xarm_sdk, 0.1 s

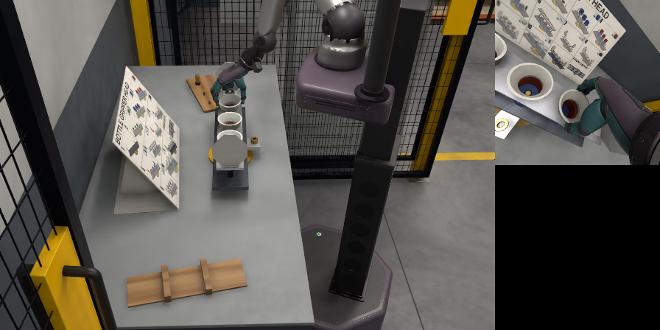R 411 -20 153, -1 0 -100, 92 39 -1, 65, tips 15 7 124, 24 88 125, 6 86 125, -10 43 56, -22 42 51. Base. Camera -146 1282 1033, 27 -72 -63, -93 -36 0
arm.set_servo_cartesian([410.8, -20.3, 152.8, -179.7, 0.0, 112.9])
arm.set_gripper_position(578)
arm.move_thumb(15.4, 7.0, 124.3)
arm.move_index(24.0, 88.0, 125.5)
arm.move_middle(5.7, 86.5, 125.2)
arm.move_ring(-10.1, 42.7, 56.0)
arm.move_little(-21.6, 41.6, 50.7)
base.move(0.0, 0.0, 0.0)

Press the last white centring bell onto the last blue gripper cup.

arm.set_servo_cartesian([411.3, -21.3, 153.3, -179.7, -0.6, 112.9])
arm.set_gripper_position(446)
arm.move_thumb(16.1, 27.3, 123.0)
arm.move_index(22.7, 76.7, 125.3)
arm.move_middle(5.8, 77.0, 124.2)
arm.move_ring(-10.4, 42.3, 55.7)
arm.move_little(-21.1, 41.6, 50.6)
base.move(-0.1, -0.1, 0.0)
